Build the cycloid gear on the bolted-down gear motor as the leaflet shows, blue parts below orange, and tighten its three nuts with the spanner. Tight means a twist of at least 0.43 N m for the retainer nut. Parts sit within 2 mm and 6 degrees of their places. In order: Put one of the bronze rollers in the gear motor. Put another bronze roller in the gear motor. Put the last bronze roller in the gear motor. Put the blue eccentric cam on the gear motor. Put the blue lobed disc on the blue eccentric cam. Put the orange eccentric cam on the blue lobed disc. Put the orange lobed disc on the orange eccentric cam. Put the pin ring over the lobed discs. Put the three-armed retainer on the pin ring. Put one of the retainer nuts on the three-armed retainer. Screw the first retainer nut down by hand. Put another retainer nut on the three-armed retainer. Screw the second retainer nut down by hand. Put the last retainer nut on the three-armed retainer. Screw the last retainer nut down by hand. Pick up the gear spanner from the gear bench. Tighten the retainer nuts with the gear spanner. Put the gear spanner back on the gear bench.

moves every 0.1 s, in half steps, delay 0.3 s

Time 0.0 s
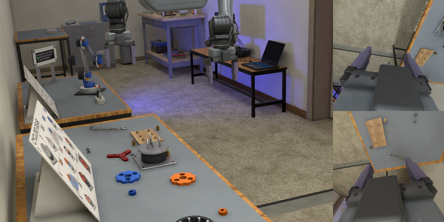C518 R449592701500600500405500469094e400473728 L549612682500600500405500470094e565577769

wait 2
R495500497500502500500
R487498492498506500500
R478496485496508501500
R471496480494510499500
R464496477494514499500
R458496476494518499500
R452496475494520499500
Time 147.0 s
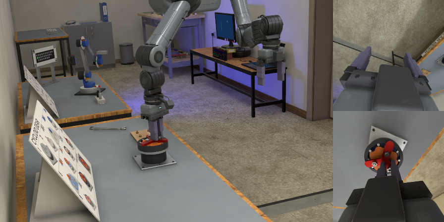C518 R484647628501600501566499575016e516530674 L595614675500600500416500446094e588579762

R464502542e516512514
R464502530e503516506
R482502501
R514500470
R538498458
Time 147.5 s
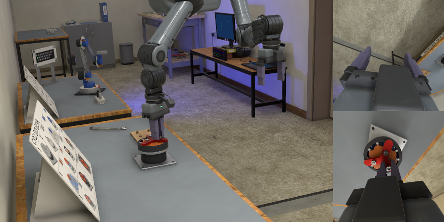C518 R482647630500600499566500575016e519530676 L595614674500600500416500446094e588579762

R540498470
R520498497
R488500528
R461502540
R464504530
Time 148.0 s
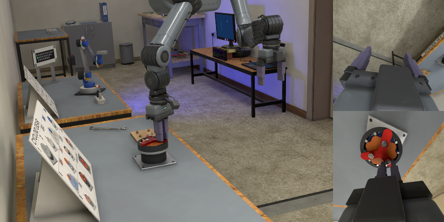C518 R488647625501600500566500576016e517531675 L595614674500600500416500446094e588579762

R480502503
R514500470
R538498458
R542498468
R529498488
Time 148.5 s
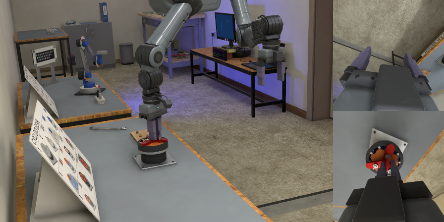C518 R482647630501600500566499575017e518532675 L595614675500600500416500446094e588579762

R490500526
R460502542
R464504530
R480502501
R512500472
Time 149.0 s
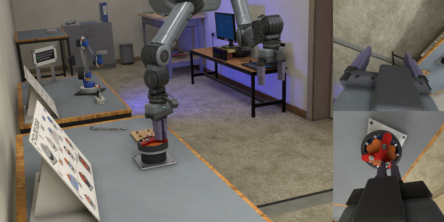C518 R485646628500600499565501576016e519532676 L595614674500600500416500446094e588579762

R539498460
R542498468
R521498495
R486498528e515492508
R462500542e507496503
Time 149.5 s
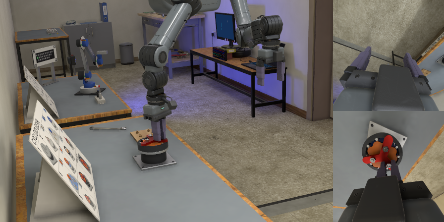C518 R486647626501600500566499575016e517532675 L595614675500600500416500446094e588579762

R464504530e493500497
R482504501
R514500470
R538498458
R543498465
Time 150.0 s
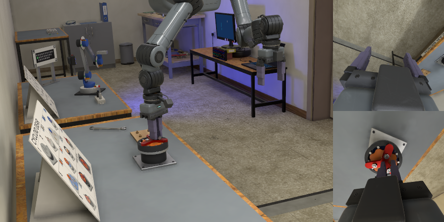C518 R482647630501600500566500575016e519532676 L595614675500600500416500446094e588579762

R521498495
R486500528
R462502542
R464504530
R480502501
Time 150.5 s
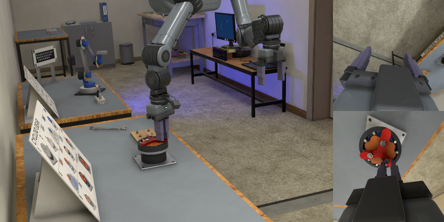C518 R487646626501600499565500576016e518531675 L595614674500600500416500446094e588579762

R512500472
R539498460
R542498468
R525498492
R488500526
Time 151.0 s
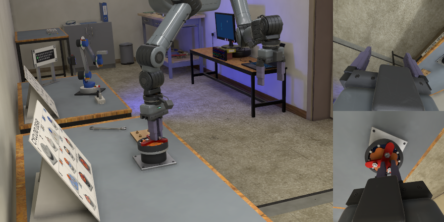C518 R483647629500600501566499575017e517532675 L594614675500600500416500446094e588579762

R462502542
R462502530
R480502501
R514500472
R539498460
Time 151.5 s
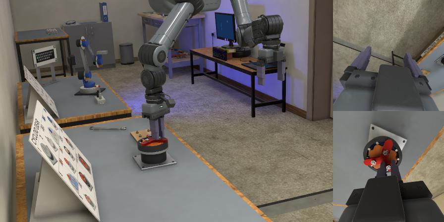C518 R483647630501600499566500575016e519532676 L595614674500600500416500446094e588579762

R542498468
R525498490e510490503
R490500526
R462500542
R466502527
